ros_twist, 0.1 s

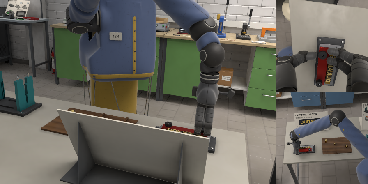R 853 129 920, 1 1 -100, 86 -51 0, 28, tips 0 -26 158, 15 24 160, -15 25 160. Base. Camera 1599 -322 1358, -90 26 -35, 26 97 4

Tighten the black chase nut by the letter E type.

twist: {linear: {x: 0.000, y: 0.000, z: 0.000}, angular: {x: 0.00, y: 0.00, z: 0.00}}
gripper: {position: 0.024}
thumb: {thumb_x: 0.000, thumb_y: 0.044, thumb_z: 0.005}
index: {index_x: 0.000, index_y: -0.025, index_z: 0.000}
middle: {middle_x: 0.000, middle_y: -0.045, middle_z: 0.000}
cmd_vel: {linear: {x: 0.000, y: 0.000}, angular: {z: 0.00}}
